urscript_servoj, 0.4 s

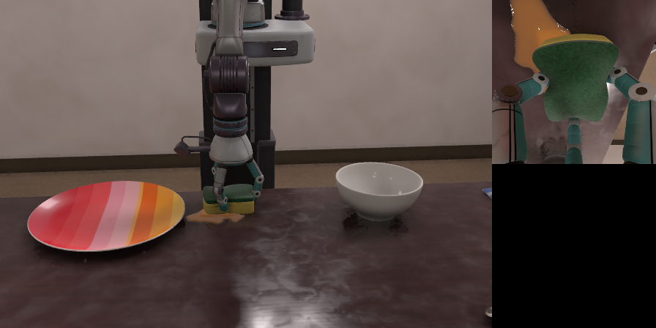R joints 5 72 82 27 -155, 480 -33 20, 0 0 -100, -87 50 0, 52, tips 0 -29 124, 30 17 124, -30 17 124. Torso joints 880. Camera 1423 -60 464, -93 5 -37, 6 100 -1
servoj([0.0821, 1.2493, 1.4249, 0.4662, -2.6991])
rq_move(144)
set_thumb([0.000, -0.029, 0.124])
set_index([0.030, 0.017, 0.124])
set_middle([-0.030, 0.017, 0.124])
set_torso([0.880])

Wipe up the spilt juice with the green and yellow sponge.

servoj([0.1488, 1.2887, 1.3139, 0.5384, -2.7660])
rq_move(176)
set_thumb([0.000, -0.025, 0.123])
set_index([0.023, 0.013, 0.122])
set_middle([-0.024, 0.013, 0.123])
